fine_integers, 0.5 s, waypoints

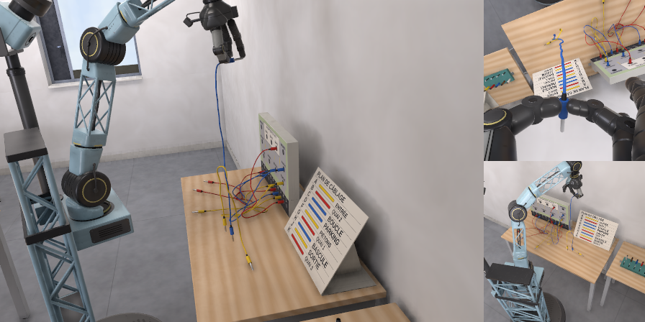R 512 -330 729, 17 -1 -99, 66 75 10, 5, tips 0 -16 158, 30 95 176, 0 13 161, -30 94 176. Base. Camera -82 -1439 888, 45 81 -37, 86 -51 -7
51211,-32975,72892,10597,27814,700,510,0,-1571,15841,3034,9467,17610,0,1269,16075,-3034,9399,17627,0,0,0

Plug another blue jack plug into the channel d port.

51207,-32985,72906,10600,27820,704,0,0,-334,15080,3034,9460,17616,0,-868,14630,-3034,9457,17621,21,0,-4
